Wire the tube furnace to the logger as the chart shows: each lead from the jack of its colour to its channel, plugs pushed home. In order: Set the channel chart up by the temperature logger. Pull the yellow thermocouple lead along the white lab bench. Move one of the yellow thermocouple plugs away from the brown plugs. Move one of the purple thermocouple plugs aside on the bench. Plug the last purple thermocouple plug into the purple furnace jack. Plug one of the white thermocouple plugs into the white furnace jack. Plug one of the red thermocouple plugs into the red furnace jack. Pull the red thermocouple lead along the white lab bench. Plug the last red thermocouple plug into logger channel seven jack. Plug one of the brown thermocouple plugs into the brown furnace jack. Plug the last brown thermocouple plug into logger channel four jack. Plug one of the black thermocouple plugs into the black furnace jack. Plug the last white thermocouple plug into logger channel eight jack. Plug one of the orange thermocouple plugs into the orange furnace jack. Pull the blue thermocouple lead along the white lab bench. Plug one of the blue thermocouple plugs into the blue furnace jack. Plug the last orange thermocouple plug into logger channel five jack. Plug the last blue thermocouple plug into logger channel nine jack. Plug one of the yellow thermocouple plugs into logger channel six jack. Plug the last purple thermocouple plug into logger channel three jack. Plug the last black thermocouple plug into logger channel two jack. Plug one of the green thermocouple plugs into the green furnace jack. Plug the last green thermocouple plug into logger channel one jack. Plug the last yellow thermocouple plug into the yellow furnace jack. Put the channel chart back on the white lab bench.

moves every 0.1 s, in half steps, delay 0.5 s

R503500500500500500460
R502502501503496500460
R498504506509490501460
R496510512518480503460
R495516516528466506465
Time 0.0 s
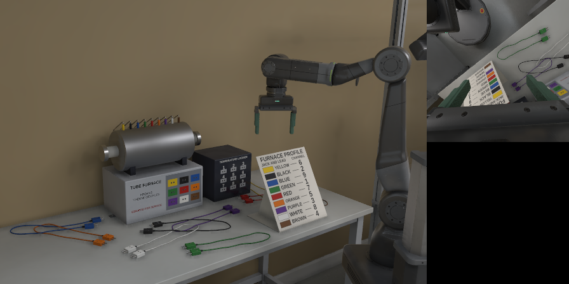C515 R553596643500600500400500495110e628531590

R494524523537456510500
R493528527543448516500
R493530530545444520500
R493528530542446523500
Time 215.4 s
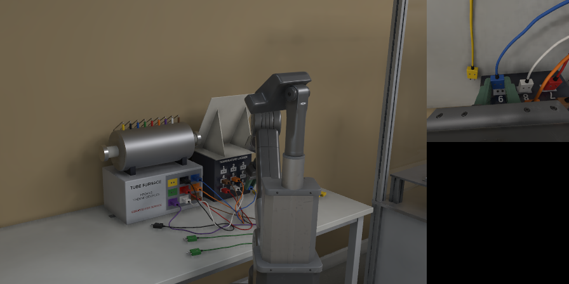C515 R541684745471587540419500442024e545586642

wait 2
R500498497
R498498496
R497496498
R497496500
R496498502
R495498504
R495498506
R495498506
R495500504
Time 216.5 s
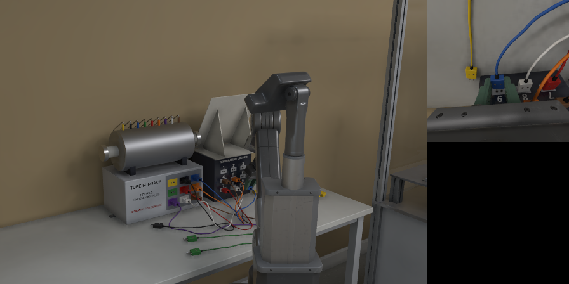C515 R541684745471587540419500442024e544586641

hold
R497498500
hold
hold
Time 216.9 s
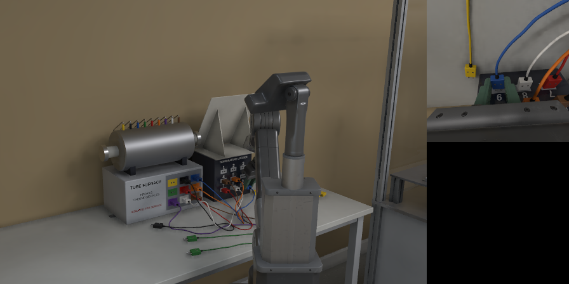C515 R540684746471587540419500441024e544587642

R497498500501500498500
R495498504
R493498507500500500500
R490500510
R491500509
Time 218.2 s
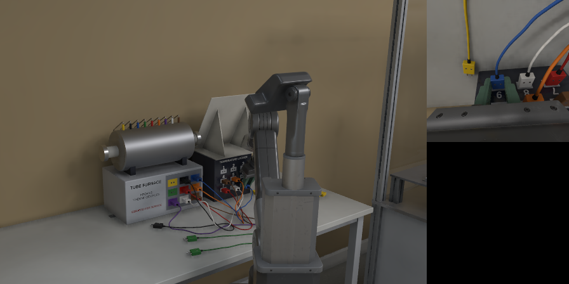C515 R538684749472587539419500442024e543589644

hold
R502496494
hold
hold
R500498497
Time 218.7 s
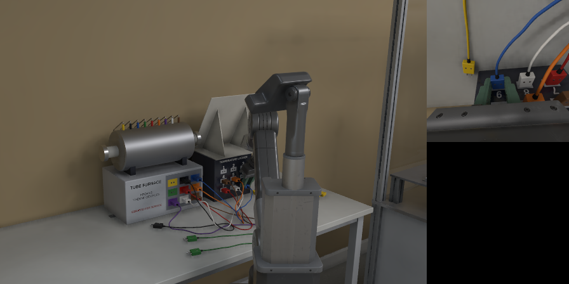C515 R538684749472587540419500442024e543588644

hold
hold
hold
R501498498
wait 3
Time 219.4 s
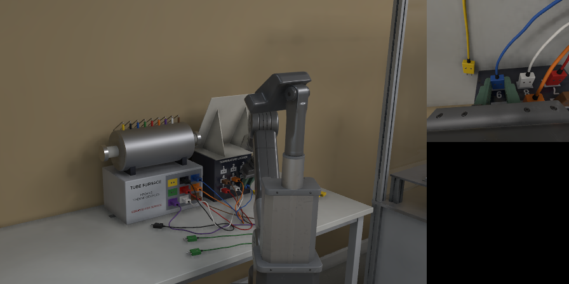C515 R538684749471587540419500442024e543588644

R501498498500500500515
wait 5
R500496497
R503488490
R508474481
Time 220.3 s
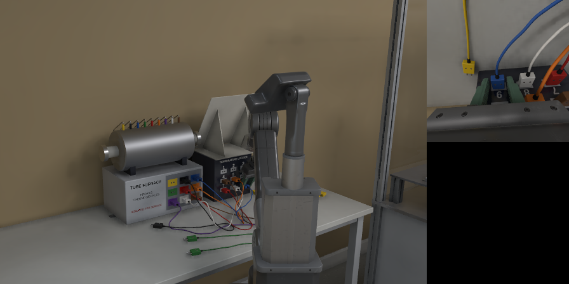C515 R538684749471587540419500442039e543588644

R518454471
R525438461
R536422447500502500500
R545412441
R551410443500508500500
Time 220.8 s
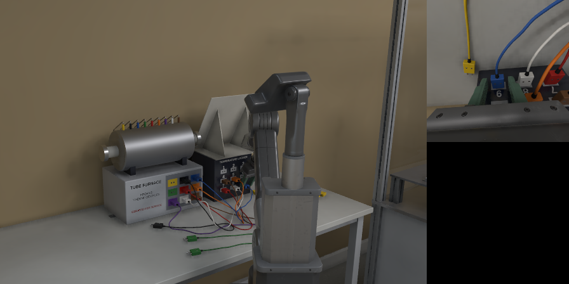C515 R539681747471587540419500442039e543586642

R556422459500516500500
R555458505500530500500
R549500552500540500500
R518550574500532500500
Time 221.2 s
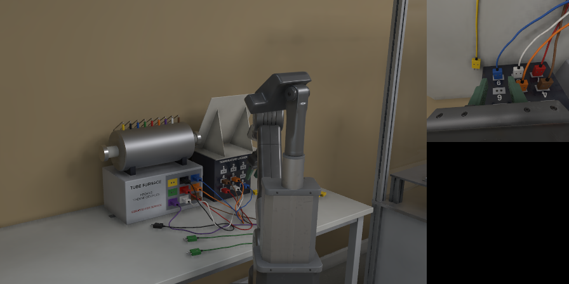C515 R546666737472587541418500443039e546577629

R487580572500518500500
R472588559500508500500
R473580547
R479566532502502501500
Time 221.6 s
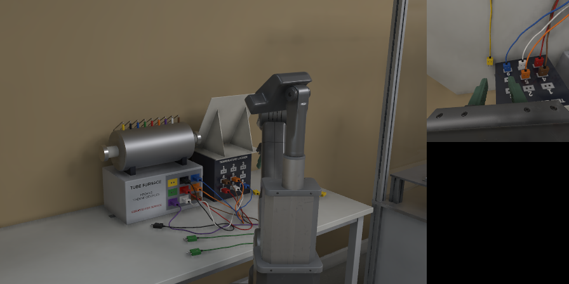C515 R558656738480587546408500460039e549575625

R486552522
R495534514
R498522506
R499510502
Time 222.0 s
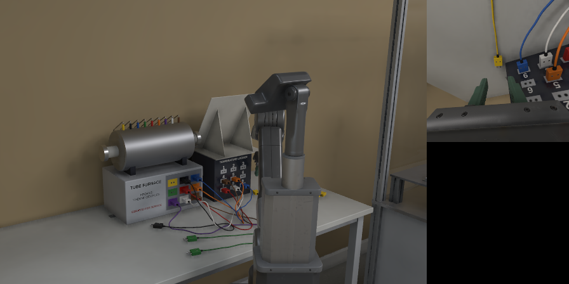C515 R554674751484587547405500468039e547585640

hold
hold
hold
R501504498
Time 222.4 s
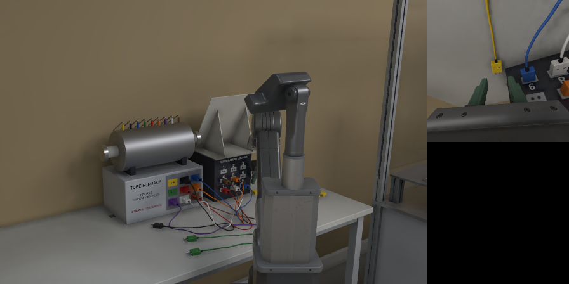C515 R552682755484587547405499469039e546589645

R501512498
R500528503501500498500
R498540506
R497542508
R497534508
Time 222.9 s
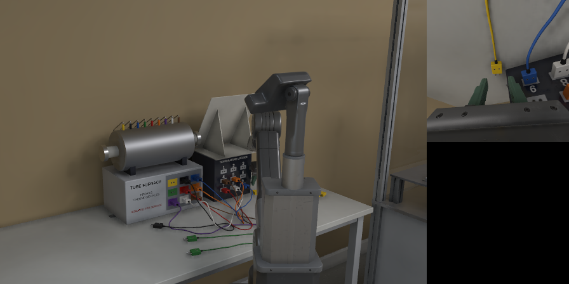C515 R552683755484587547405500469039e546590646

R498524506
R498514503
R500506500
hold
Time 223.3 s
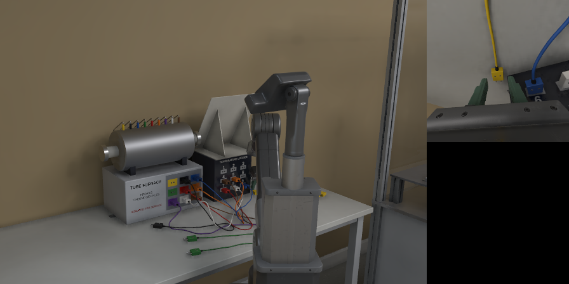C515 R552691756485587548405500469039e546593649

hold
R498498499500500500461
hold
hold
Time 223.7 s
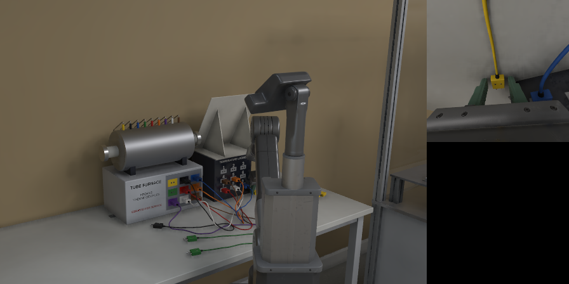C515 R552695757485587548405500469039e545595651

hold
hold
hold
hold
hold
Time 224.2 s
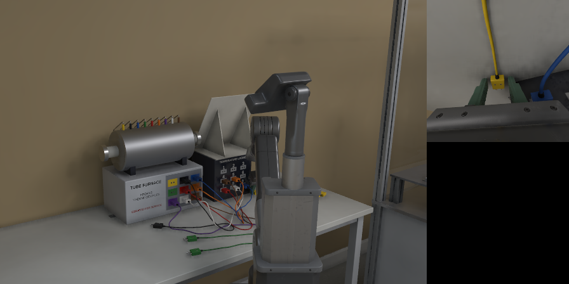C515 R552695757485587548405500469038e545595651

R501486496
R503470492
R507444483
R509422474
R507398466
R506388460500498500500
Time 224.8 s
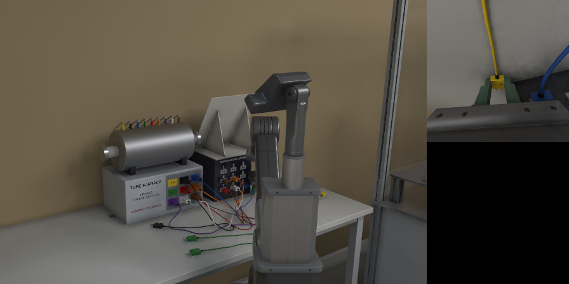C515 R552694757485587548405500469024e545595651

R511384451500494500500
R515392442498488499500
R513414421498480499500
R505446407500472500500
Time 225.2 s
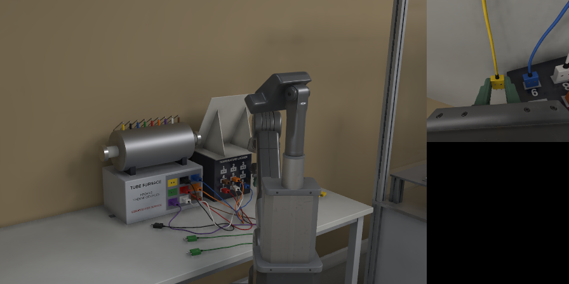C515 R553679753485586548405500469024e546587642

R486502431500468500500
R466552468497470500500
R457578516497480500500
R456572545500490500500
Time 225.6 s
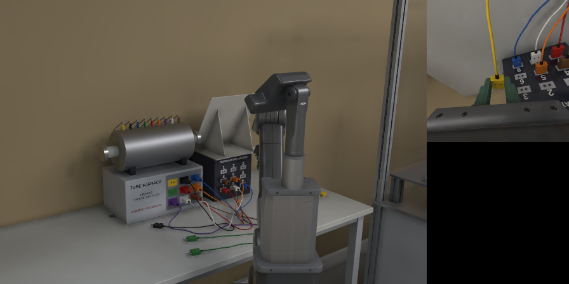C515 R556657740481587546408501461024e548576627

R459558554
R463538548
R474518533
R483508520
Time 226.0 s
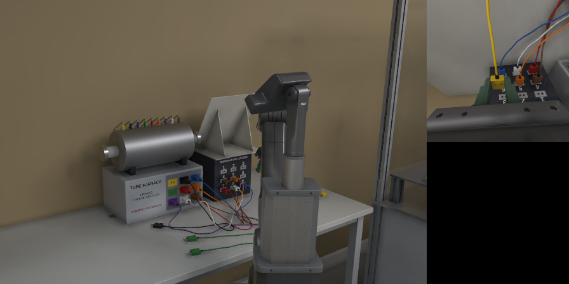C515 R550663733472587541418501443024e548575625

R491500509
hold
R500498497
hold
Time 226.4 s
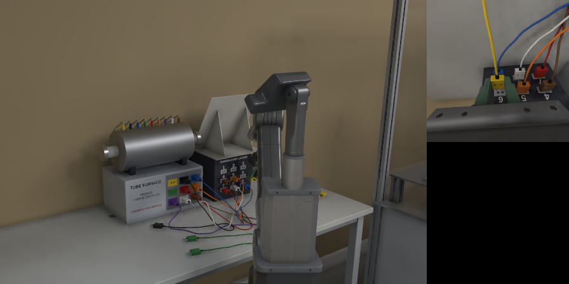C515 R543673743472587541418501442024e545582636

hold
R498498499
R494498501
R493498503
R495498506
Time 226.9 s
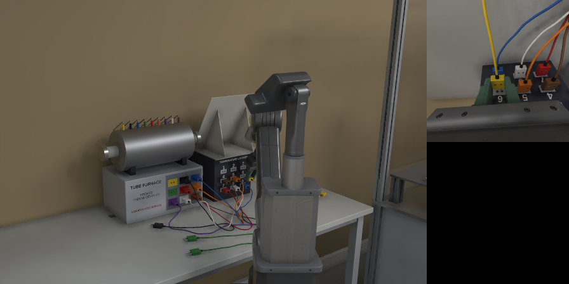C515 R542673744472587541418501442024e545582636

R496496509
R494496508
R495498506
R495498506
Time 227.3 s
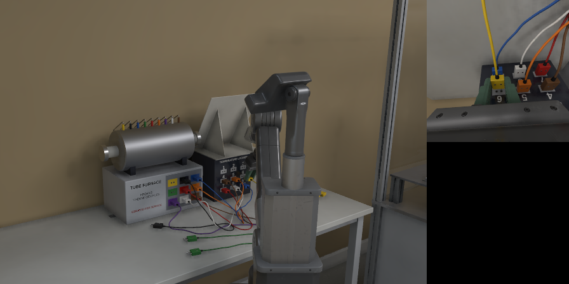C515 R541673744472587541418501442024e544583637

R497496505
R498496503502500501500
hold
hold
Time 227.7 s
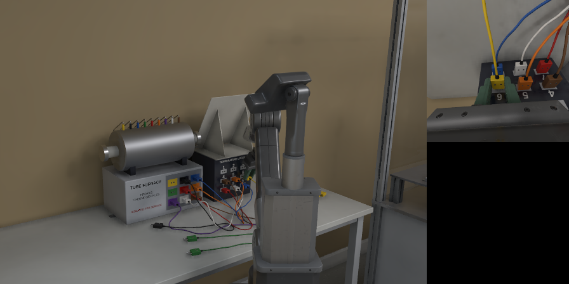C515 R540673746472587541418501442024e544584638

hold
R497496505
R493496507
R491496509
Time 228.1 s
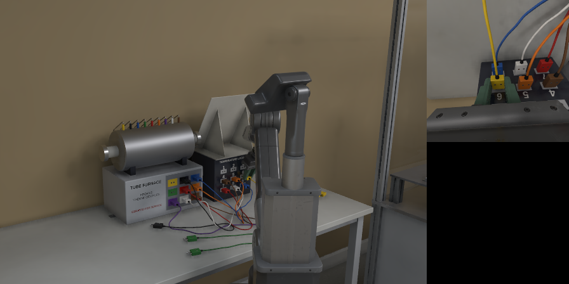C515 R539673747472587540419500442024e544584639

R493498510
R491498513
R490498515
R487498515
R487498515
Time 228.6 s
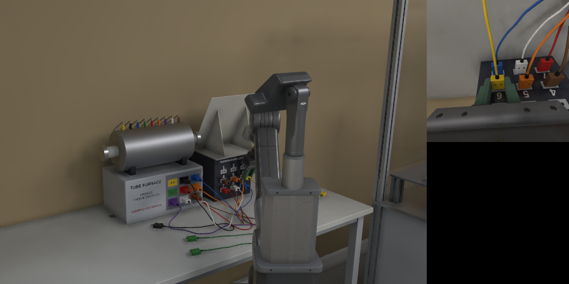C515 R539673748472587540419500442024e543585639

hold
hold
hold
R498498503
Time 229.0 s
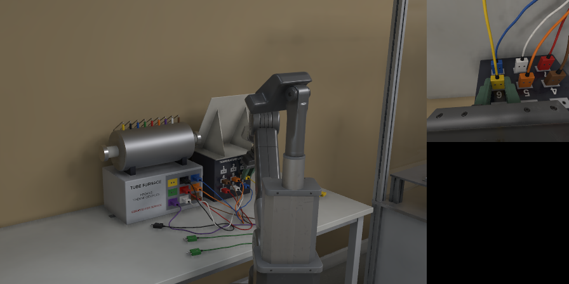C515 R538673749472587540419500442024e543586641

R505498496
R505498494
hold
hold
R500498497 B500500500
